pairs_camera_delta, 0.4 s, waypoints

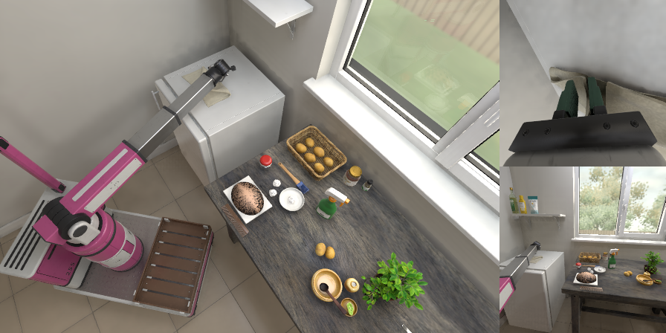R -216 -538 1655, -36 -8 93, 43 87 24, 20. Camera 1200, 0 -50 -87

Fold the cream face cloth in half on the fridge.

position x=-3 y=-4 z=-1
